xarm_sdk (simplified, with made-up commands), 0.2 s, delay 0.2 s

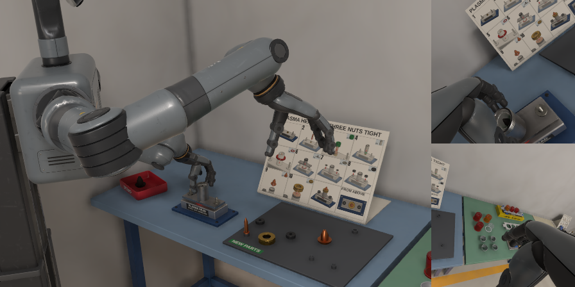R 543 -269 440, 0 0 -100, 100 0 0, 96, tips 17 -13 122, 29 106 123, 6 107 125, -18 107 121. L 401 338 93, 0 -1 -100, -76 -65 0, 54, tips 17 -12 124, 27 -82 125, 6 -82 124, -13 -40 66. Camera 231 -1270 853, 13 93 -35, 98 -16 -7
right.set_servo_cartesian([542.9, -269.4, 439.5, -180.0, 0.0, 90.0])
right.set_gripper_position(850)
right.move_thumb(16.8, -12.7, 121.9)
right.move_index(29.1, 106.0, 123.5)
right.move_middle(5.6, 107.0, 124.6)
right.move_ring(-18.0, 106.8, 121.1)
left.set_servo_cartesian([400.8, 337.5, 93.3, 179.8, -0.4, -49.4])
left.set_gripper_position(476)
left.move_thumb(16.7, -11.6, 123.7)
left.move_index(26.8, -82.0, 124.8)
left.move_middle(5.6, -81.8, 124.5)
left.move_ring(-13.1, -40.4, 66.3)

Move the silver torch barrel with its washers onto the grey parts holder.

right.set_servo_cartesian([543.2, -269.4, 439.3, -180.0, 0.0, 90.1])
left.set_servo_cartesian([401.0, 337.6, 64.3, 179.9, -0.4, -49.4])
left.set_gripper_position(478)
left.move_thumb(16.7, -11.4, 123.7)
left.move_index(27.2, -82.1, 124.8)
left.move_middle(5.6, -82.0, 124.2)
left.move_ring(-13.3, -40.2, 66.3)
